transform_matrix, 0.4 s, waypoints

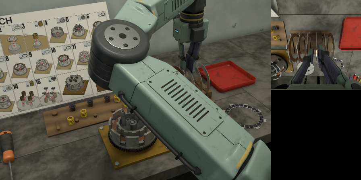R 716 -211 119, 0 1 -100, -16 -99 -1, 12. Base. Camera 167 286 538, 71 -41 -57, -51 -86 -3
matrix: 0.987 -0.160 0.001 0.716 -0.160 -0.987 0.006 -0.211 0.000 -0.006 -1.000 0.119; gripper: 0.012
base: 0.000 0.000 0.000

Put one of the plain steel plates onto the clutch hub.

matrix: 0.987 -0.160 0.001 0.716 -0.160 -0.987 0.005 -0.212 0.001 -0.005 -1.000 0.118; gripper: 0.000
